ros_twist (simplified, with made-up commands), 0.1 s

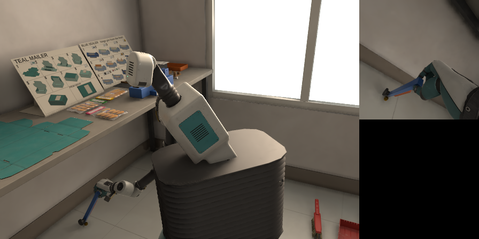R 522 -472 262, 40 -43 -81, 55 -59 59, 5, tips 16 33 123, 16 62 125, 7 45 63, -10 43 56, -22 42 51. Base. Camera 423 1008 1277, -24 -89 -38, -96 28 -5

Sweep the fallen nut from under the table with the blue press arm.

twist: {linear: {x: -0.024, y: 0.029, z: 0.001}, angular: {x: 0.00, y: 0.00, z: 0.00}}
gripper: {position: 0.000}
thumb: {thumb_x: 0.000, thumb_y: 0.000, thumb_z: 0.000}
index: {index_x: 0.000, index_y: 0.000, index_z: 0.000}
middle: {middle_x: 0.000, middle_y: 0.000, middle_z: 0.000}
ring: {ring_x: 0.000, ring_y: 0.000, ring_z: 0.000}
little: {little_x: 0.000, little_y: 0.000, little_z: 0.000}
cmd_vel: {linear: {x: 0.000, y: 0.000}, angular: {z: 0.00}}
